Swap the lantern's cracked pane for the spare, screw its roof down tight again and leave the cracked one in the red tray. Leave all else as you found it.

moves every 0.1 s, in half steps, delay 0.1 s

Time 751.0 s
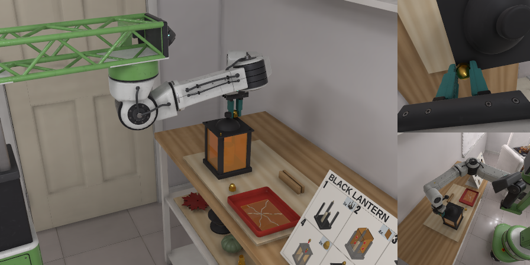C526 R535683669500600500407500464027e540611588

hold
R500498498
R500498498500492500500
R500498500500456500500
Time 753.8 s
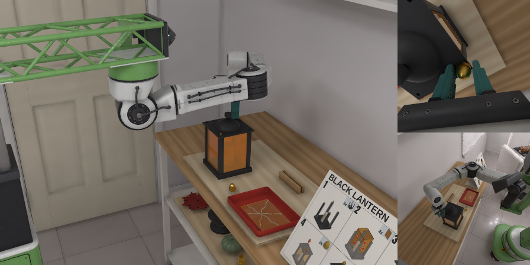C526 R536683669500600500481500598033e541619587

R500498498500392500500
R502498500500394500500
R500500500500402500500
R498500500500438500500
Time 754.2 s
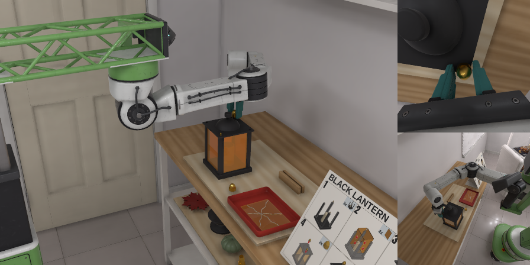C526 R536683669500600500417500556033e541620587

R500498500500476500500
hold
hold
R500500500500500500467
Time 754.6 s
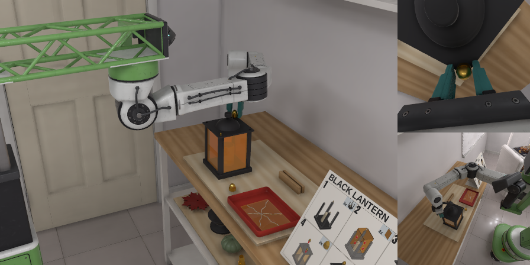C526 R536683669499600500408500539033e541620587

hold
hold
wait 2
R500498498
R500498498500508498500
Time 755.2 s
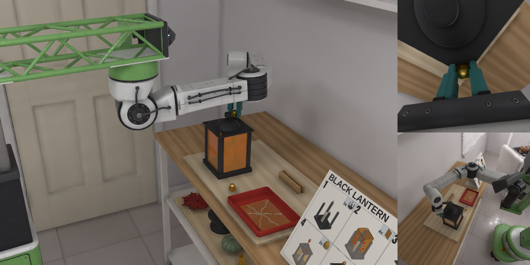C526 R535683670499600500408500539024e541620587

R500498498500544498500
R500498498500584500500
R500498498500602500500
R500498498500606500500e500504502
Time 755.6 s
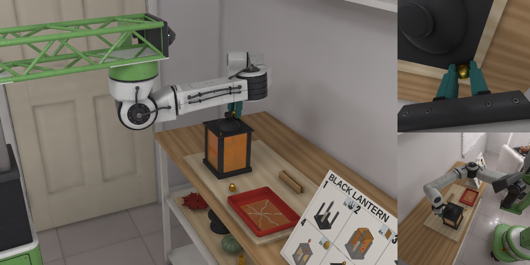C526 R535683669500600500439500579024e541619587

R500498498500608500500
R500498500500608500500
R500498500500606500500
R500498500500606500500
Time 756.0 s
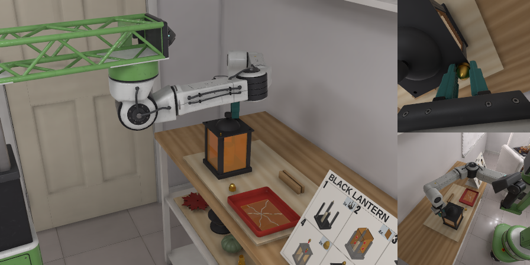C526 R536683669500600500513500599024e541619587

R500498500500606500500
R500498500500606500500
R500498500500606500500
R500498500500606500500
